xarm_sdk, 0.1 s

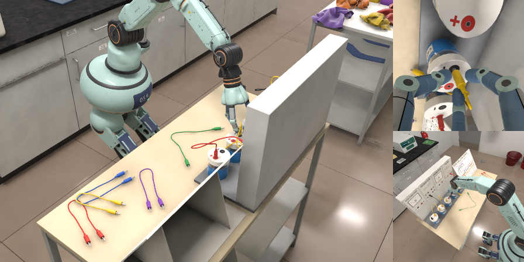R 609 -234 132, 34 -20 -92, 85 -36 39, 22, tips 0 -19 146, 17 9 147, -16 10 146. Base. Camera 1004 -1303 984, -37 70 -61, 88 48 2
arm.set_servo_cartesian([608.9, -233.7, 132.3, 157.0, 2.5, 65.7])
arm.set_gripper_position(133)
arm.move_thumb(0.0, -19.2, 146.4)
arm.move_index(16.7, 9.5, 146.7)
arm.move_middle(-16.3, 9.6, 146.5)
base.move(0.0, 0.0, 0.0)

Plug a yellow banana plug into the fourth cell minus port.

arm.set_servo_cartesian([610.4, -235.0, 131.4, 159.7, 2.1, 68.7])
arm.set_gripper_position(135)
arm.move_thumb(0.0, -18.9, 146.1)
arm.move_index(16.5, 9.4, 146.8)
arm.move_middle(-16.5, 9.3, 146.3)
base.move(-0.1, 0.0, 0.0)
